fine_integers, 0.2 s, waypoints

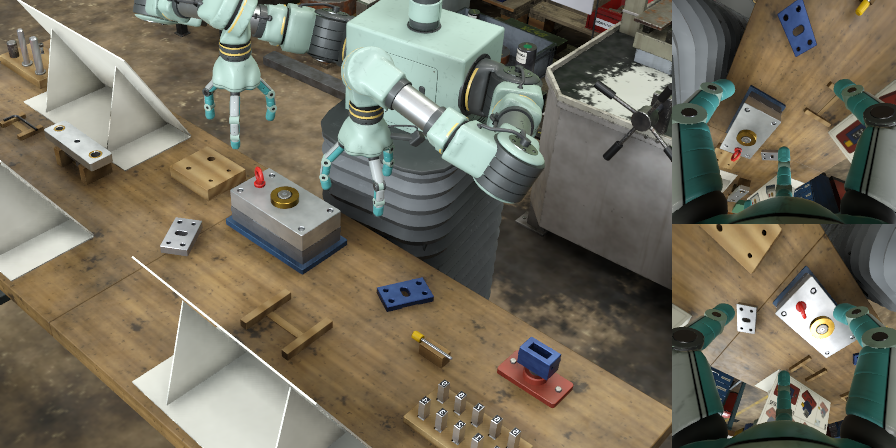R 358 -216 234, 2 -1 -100, -8 100 -1, 119, tips 0 -68 147, 59 34 147, -59 34 147. L 383 97 229, 0 0 -100, 57 82 0, 120, tips 0 68 147, 59 -34 147, -58 -34 147. Camera 1532 830 1243, -64 -44 -63, -57 82 1
35789,-21575,23412,-1281,31176,-136,11931,0,-6773,14681,5865,3381,14670,-5854,3370,14708,38296,9666,22855,9410,29967,-24,11965,0,6832,14696,5878,-3374,14708,-5840,-3360,14703

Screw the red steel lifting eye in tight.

done
